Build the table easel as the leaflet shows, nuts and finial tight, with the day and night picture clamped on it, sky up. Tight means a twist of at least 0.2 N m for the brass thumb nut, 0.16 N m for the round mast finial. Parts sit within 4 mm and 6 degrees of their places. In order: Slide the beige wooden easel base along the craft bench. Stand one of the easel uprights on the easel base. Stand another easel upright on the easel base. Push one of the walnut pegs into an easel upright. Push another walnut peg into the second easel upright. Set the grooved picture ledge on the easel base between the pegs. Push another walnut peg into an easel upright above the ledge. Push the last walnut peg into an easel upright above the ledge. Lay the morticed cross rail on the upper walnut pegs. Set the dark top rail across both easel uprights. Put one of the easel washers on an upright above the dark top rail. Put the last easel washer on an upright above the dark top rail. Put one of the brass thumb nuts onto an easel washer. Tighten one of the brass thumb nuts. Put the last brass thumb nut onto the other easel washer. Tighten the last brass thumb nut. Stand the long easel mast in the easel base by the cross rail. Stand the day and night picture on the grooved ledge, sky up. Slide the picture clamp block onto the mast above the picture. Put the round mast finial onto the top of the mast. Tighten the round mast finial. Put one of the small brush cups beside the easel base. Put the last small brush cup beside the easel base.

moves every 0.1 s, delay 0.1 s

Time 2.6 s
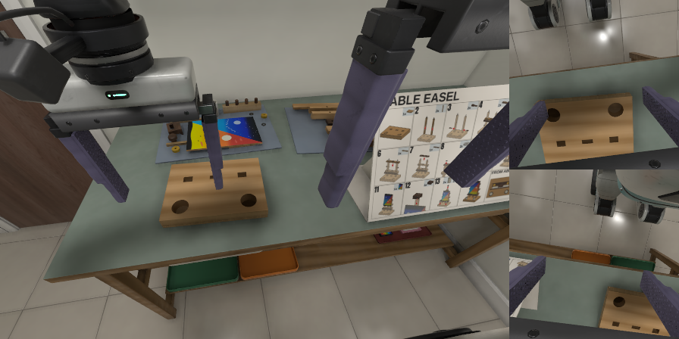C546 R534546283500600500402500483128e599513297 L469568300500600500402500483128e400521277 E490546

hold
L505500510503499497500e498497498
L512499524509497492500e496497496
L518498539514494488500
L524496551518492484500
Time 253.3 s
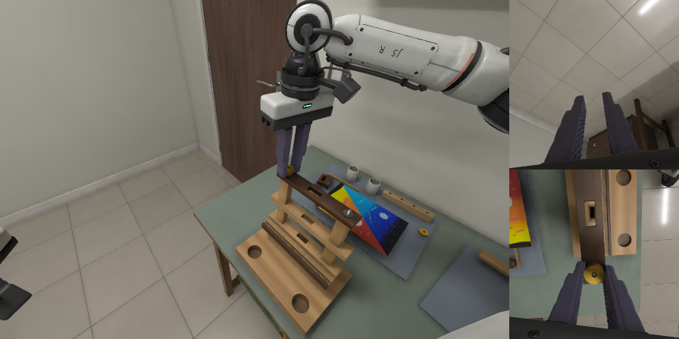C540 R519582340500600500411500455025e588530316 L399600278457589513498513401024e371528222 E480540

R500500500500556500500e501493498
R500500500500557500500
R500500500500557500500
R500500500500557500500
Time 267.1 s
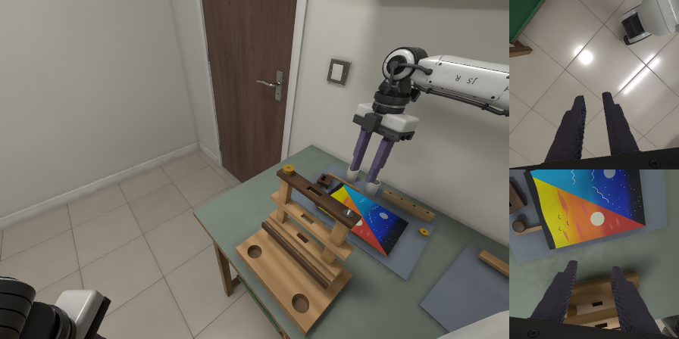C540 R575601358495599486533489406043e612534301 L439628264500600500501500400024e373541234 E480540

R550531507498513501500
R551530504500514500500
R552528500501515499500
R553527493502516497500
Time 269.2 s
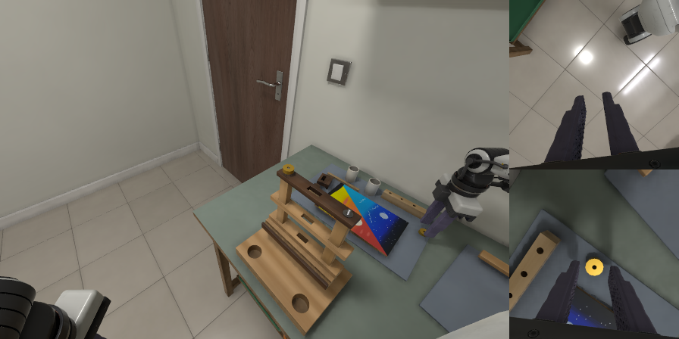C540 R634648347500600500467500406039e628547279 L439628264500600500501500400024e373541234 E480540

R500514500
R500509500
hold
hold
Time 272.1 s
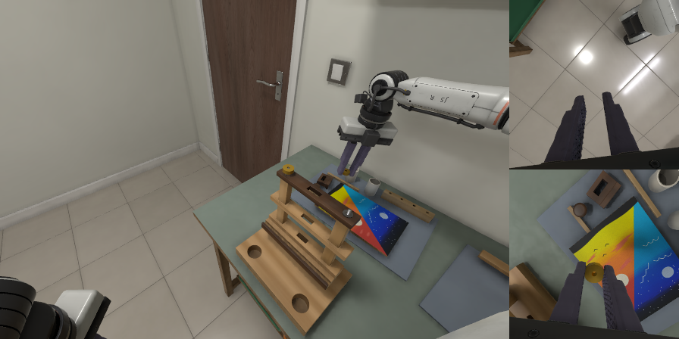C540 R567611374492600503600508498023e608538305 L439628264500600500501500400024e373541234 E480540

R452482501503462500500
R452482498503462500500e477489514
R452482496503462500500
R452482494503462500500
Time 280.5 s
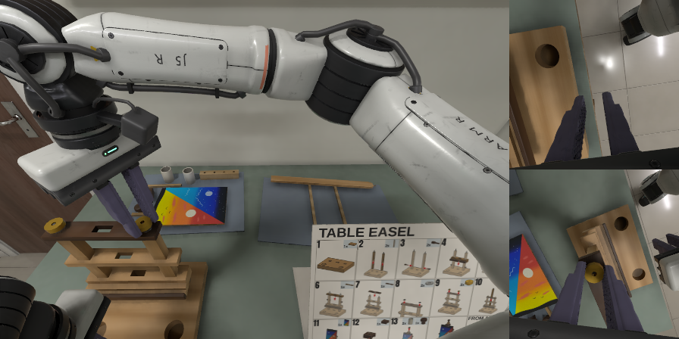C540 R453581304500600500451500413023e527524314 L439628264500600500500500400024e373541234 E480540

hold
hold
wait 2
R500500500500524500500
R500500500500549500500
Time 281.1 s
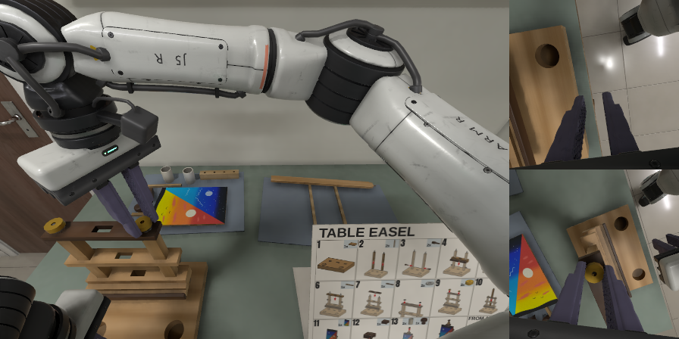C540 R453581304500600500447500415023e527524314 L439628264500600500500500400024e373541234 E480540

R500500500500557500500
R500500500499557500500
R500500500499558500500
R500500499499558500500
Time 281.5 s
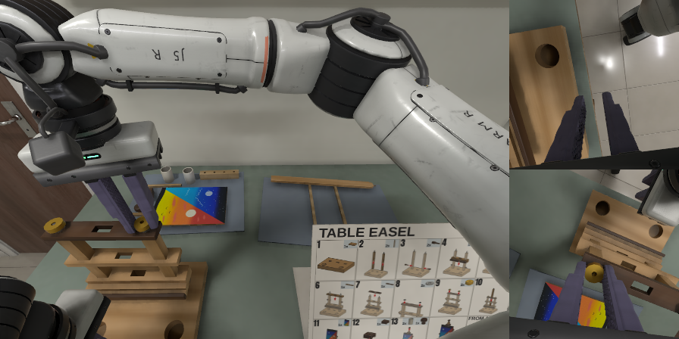C540 R453581304500600500401500485023e527522313 L439628264500600500500500400024e373541234 E480540

R500500499499557500500e500489496
R500500499499557500500
R500500500499558499500
R500500500499558499500
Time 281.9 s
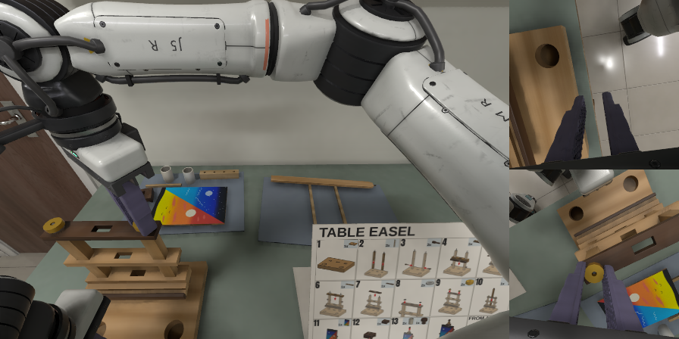C540 R453581304500600500425500566023e527517312 L439628264500600500500500400024e373541234 E480540

R500500500500558499500
R500500499500557500500
R500500499500557500500
R500500500500558500500e501486494
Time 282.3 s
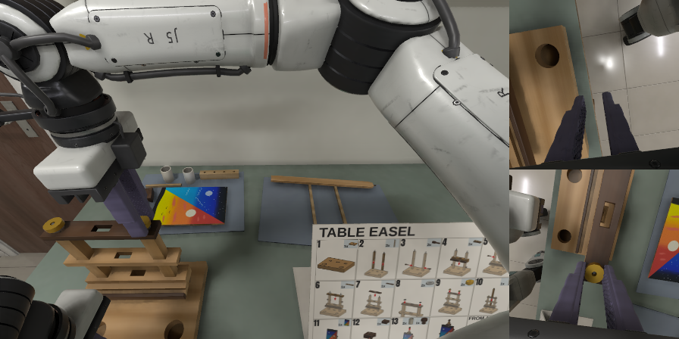C540 R453581304500600500503500600023e527513310 L439628264500600500500500400024e373541234 E480540

R500500500499558500500
R500500500499558500500
R500500499500558500500
R500500499500557500500
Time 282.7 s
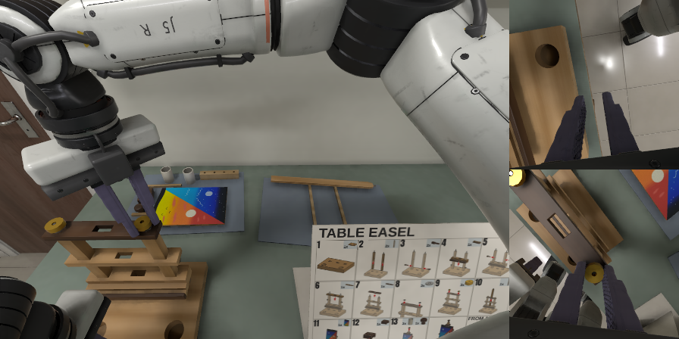C540 R453581304500600499579501561023e528508308 L439628264500600500501500400024e373541234 E480540

R500500500500557500500
R500500500500558500500e497485488
R500500500499558500500
R500500500499557500500
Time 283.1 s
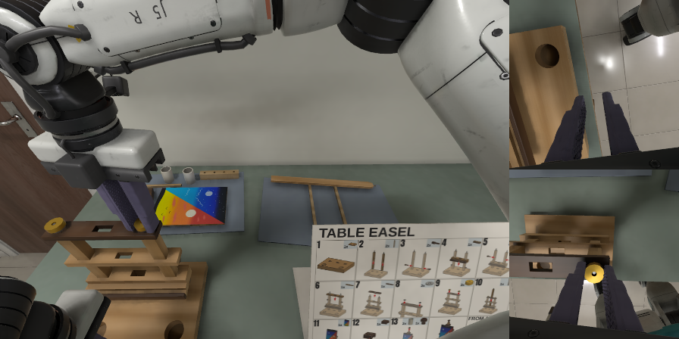C540 R453581304499600500598501478023e527502304 L439628264500600500501500400024e373541234 E480540

R500500500500557499500
R500500500500554499514
R500500500500534500509
R501500500500512500500
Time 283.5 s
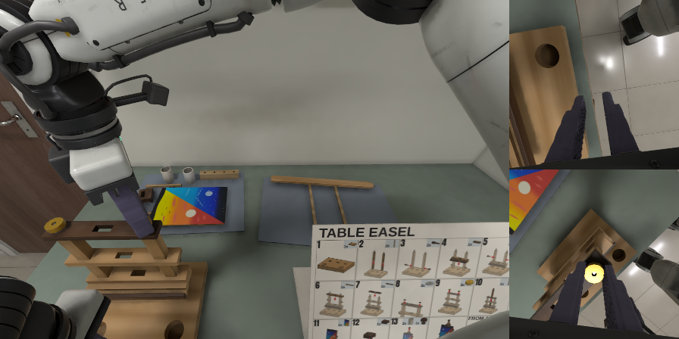C540 R453581304499600500552501414023e526497298 L439628264500600500500500400024e373541234 E480540

hold
R500500500
hold
hold
hold
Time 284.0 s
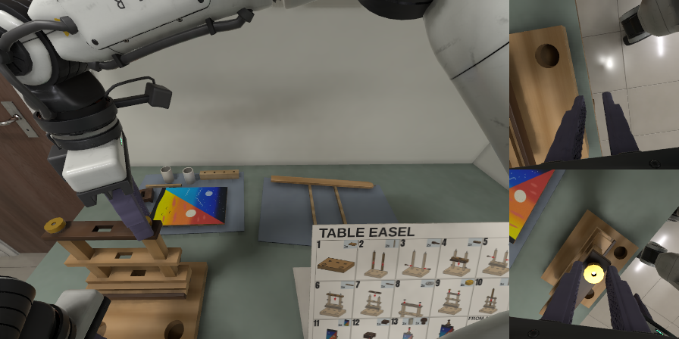C540 R453581304499600500548501412032e526496297 L439628264500600500500500400024e373541234 E480540

R500500500500477500500
R500500500500453500500
R500500500500445500500
R500500500500445500500
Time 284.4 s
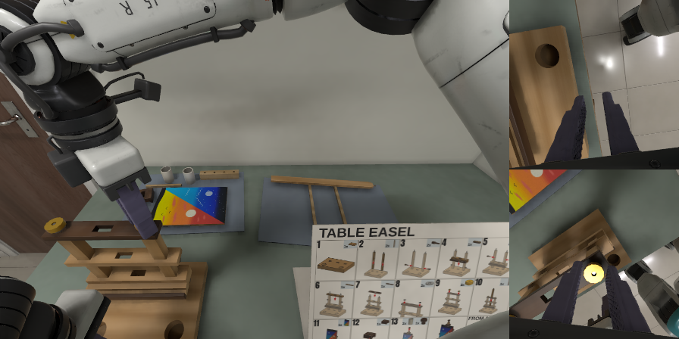C540 R453581304499600500582501442032e527498300 L439628264500600500500500400024e373541234 E480540

R500500500500446500500e501511509
R500500500500446500500
R500500500500445500500
R500500500500445500500
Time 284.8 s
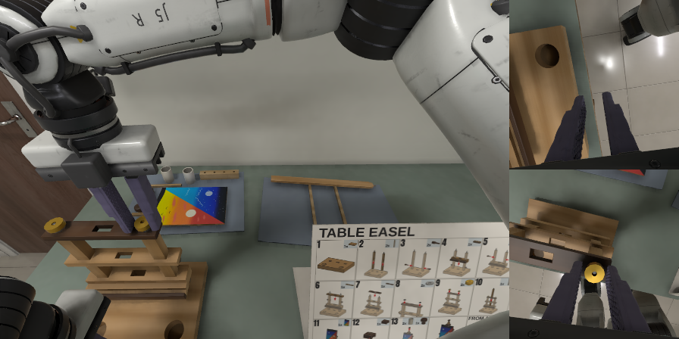C540 R453581304500600500598500521032e528504305 L439628264500600500500500400024e373541234 E480540

R500500500500445500500
R500500500500445500500
R500500500500446500500
R500500501500446500500
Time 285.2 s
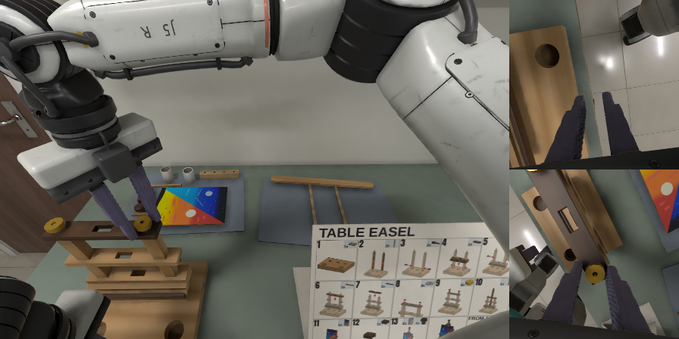C540 R453581304500600499549500587032e528510309 L439628264500600500500500400024e373541234 E480540

R500501501500445500500e500508504
R500501500500445500500
R500500499500445500500
R500500500500446500500
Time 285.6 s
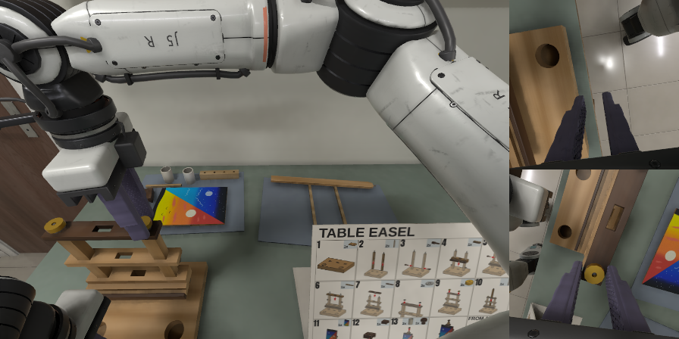C540 R453581304500600500469500595032e527514311 L439628264500600500501500400024e373541234 E480540

R500500500500446500500
R500500500500445500500
R500500500500445500500
R500500500500445500500
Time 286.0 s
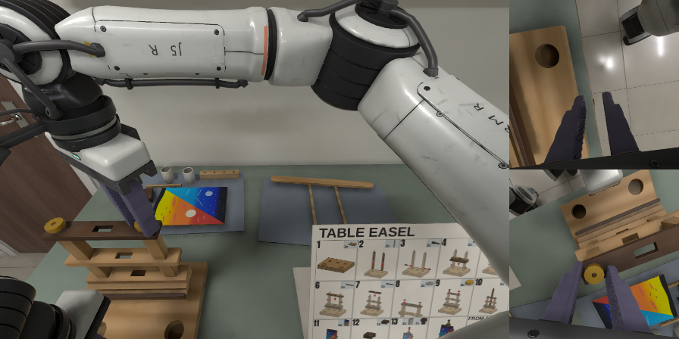C540 R453581304500600500409500541032e527519312 L439628264500600500500500400024e373541234 E480540

R500500500500445500500
R500500500500445500500
R500500500500446500500e499504501
R500501500500446500500
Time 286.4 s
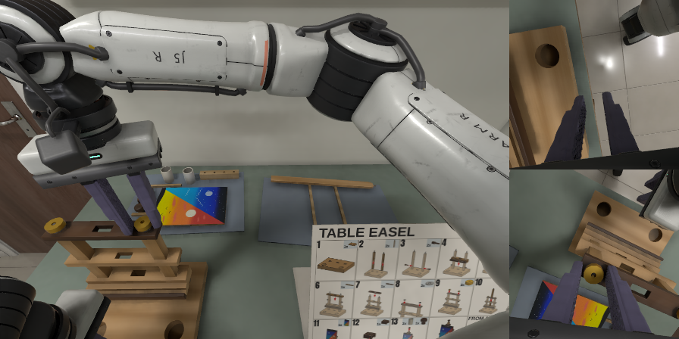C540 R453581304500600500409500459032e527523314 L439628264500600500500500400024e373541234 E480540

R500500500500445500500
R500500500500449500488
R500500500501468500500
hold
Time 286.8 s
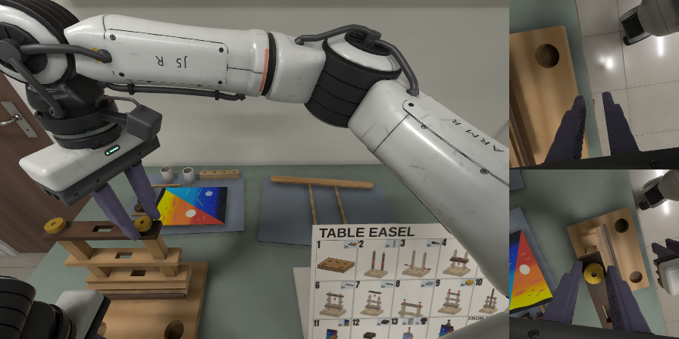C540 R453581304500600500462500407032e527525314 L439628264500600500500500400024e373541234 E480540

hold
hold
hold
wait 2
R500500500500523500500
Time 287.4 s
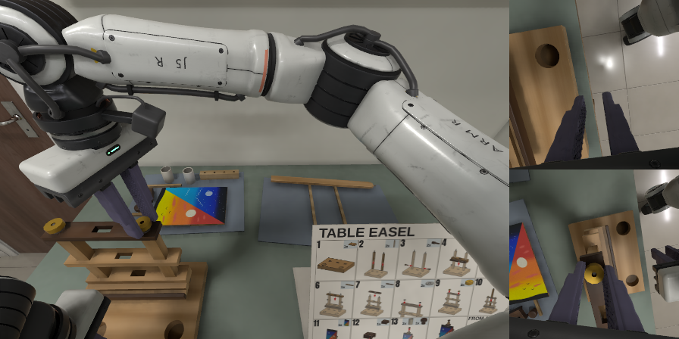C540 R453581304500600501466500406024e526525314 L439628264500600500500500400024e373541234 E480540

R500500500500546500500
R500500500500554500500
R500500500499555500500
R500500500499555500500e500490497
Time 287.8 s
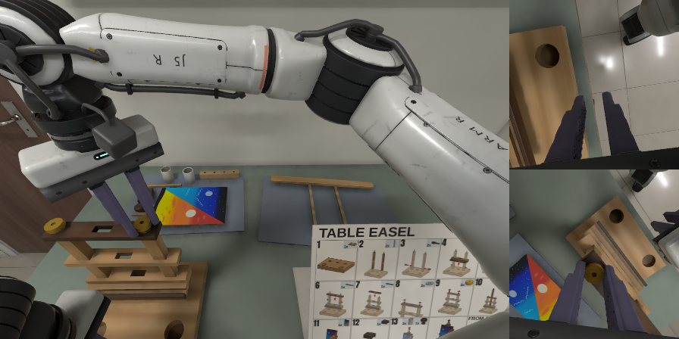C540 R453581304500600501422500438024e526524314 L439628264500600500500500400024e373541234 E480540

R500500500500554500500
R500500500500554500500
R500500500500555500500
R501500500500555500500
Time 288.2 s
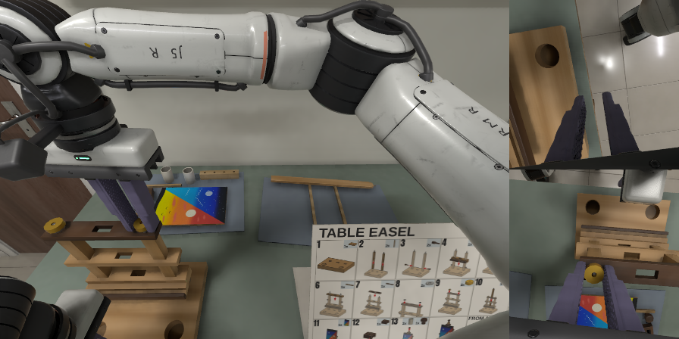C540 R453581304500600501401500516024e527520313 L439628264500600500500500400024e373541234 E480540

R501500500500555500500
R500500500499555500500
R500500500500555500500
R500500500500555500500e501488495
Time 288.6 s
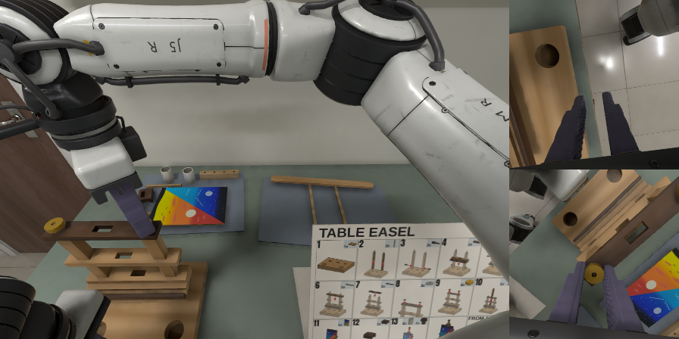C540 R453581304500600500446500584024e527517312 L439628264500600500500500400024e373541234 E480540

R500500500500555500500
R500500500500554500500
R500500500500554500500
R500500500500555500500
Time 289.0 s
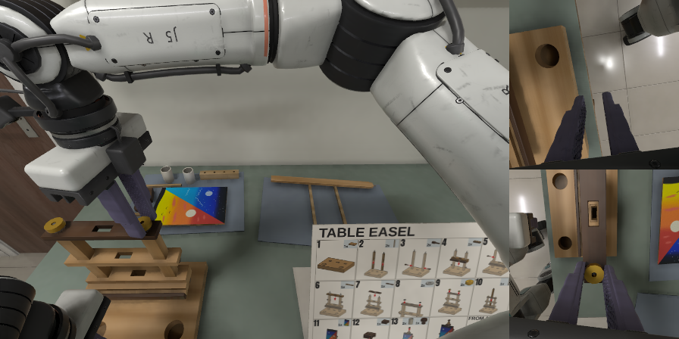C540 R453581304500600500526500597024e527512310 L439628264500600500500500400024e373541234 E480540

R500500500500555500500
R500500499500555500500e499485491
R500500499500555500500
R500500500500554500500
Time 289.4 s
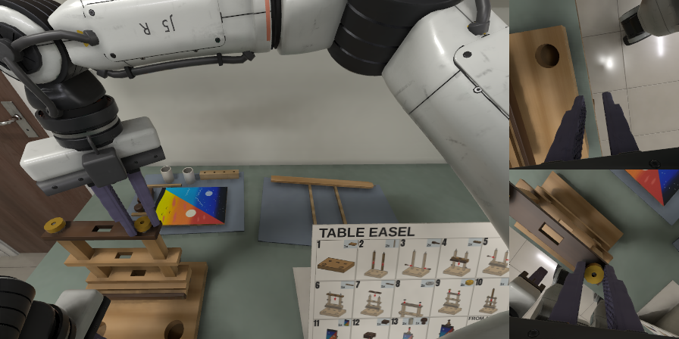C540 R453581304500600499589501545024e528507307 L439628264500600500500500400024e373541234 E480540

R500500500500554500500
R500500500500555500500
R500500500500555499500
R500500500500555499500
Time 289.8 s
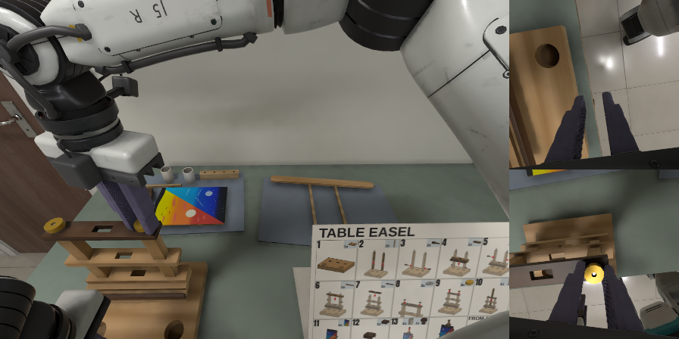C540 R453581304499600500594501465024e527501303 L439628264500600500501500400024e373541234 E480540

R500500500500551500514
R500500500500531500508
R500500500500511500500
hold
